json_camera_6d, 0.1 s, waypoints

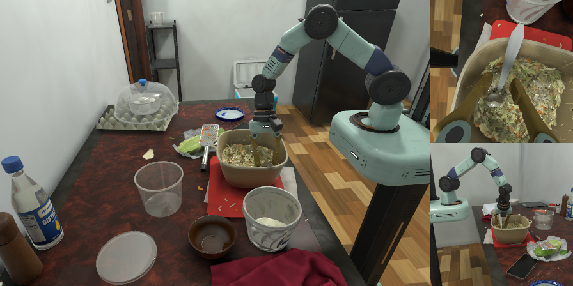R 152 52 786, 7 98 18, -100 5 8, 34. Camera 1281, -1 -86 -51
{"arm": {"position": [0.152, 0.052, 0.786], "rotation": [-0.066, 0.180, -0.981, -0.996, 0.053, 0.077], "gripper": 0.034}}

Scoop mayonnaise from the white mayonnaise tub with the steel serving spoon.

{"arm": {"position": [0.152, 0.051, 0.786], "rotation": [-0.066, 0.181, -0.981, -0.996, 0.053, 0.077], "gripper": 0.034}}
